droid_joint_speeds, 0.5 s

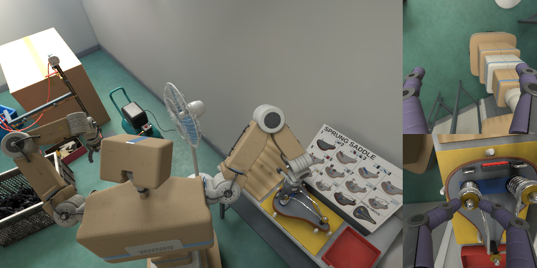R joints 145 31 89 127 40 18 168, 65 -576 138, 0 0 -100, 42 -91 0, 23, tips 0 -20 146, 0 20 147. L joints 134 34 -105 117 -84 36 -100, 331 238 264, 0 0 -100, 0 -100 0, 126, tips 0 75 146, 0 -74 147. Torso joints 496. Base. Camera -374 -193 1203, 63 -3 -77, -13 -99 -7

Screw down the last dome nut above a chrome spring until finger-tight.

[-0.12, -0.01, -0.04, 0.00, 0.14, 0.00, -1.47, 0.83, 0.000, 0.002, 0.000, 0.000, -0.006, 0.000, 0.00, 0.00, 0.00, 0.00, 0.00, 0.00, 0.00, 0.00, 0.000, 0.000, 0.000, 0.000, 0.000, 0.000, 0.000, 0.000, 0.000, 0.000]
